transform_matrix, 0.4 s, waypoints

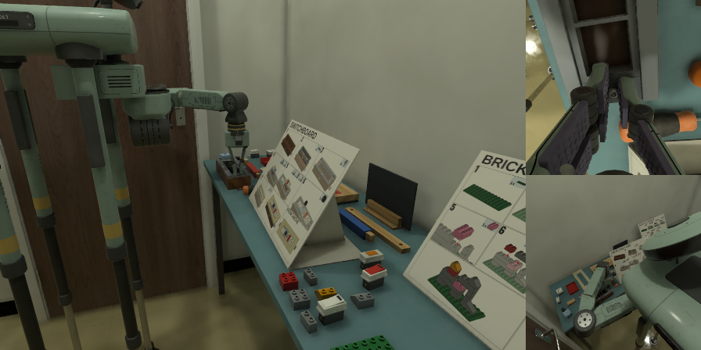R 512 105 827, 0 0 -100, 99 -15 0, 8. Base. Camera 255 -994 1184, 29 90 -32, 95 -31 -1
matrix: 0.150 0.989 0.000 0.512 0.989 -0.150 -0.001 0.105 -0.001 0.000 -1.000 0.827; gripper: 0.008
base: 0.000 0.000 0.000

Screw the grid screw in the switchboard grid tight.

matrix: 0.846 0.533 0.001 0.516 0.533 -0.846 -0.001 0.102 0.000 0.001 -1.000 0.825; gripper: 0.000
